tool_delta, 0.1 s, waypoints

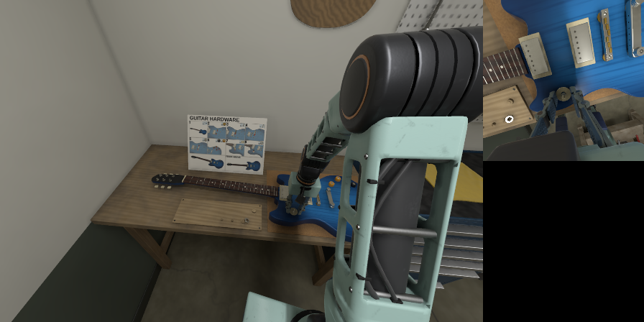R 216 613 389, -1 100 0, 99 1 -17, 33. Base. Head 15 42. Camera 688, 0 67 74, 100 0 0

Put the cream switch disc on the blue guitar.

R500499502499500500498 B500500500 E498500
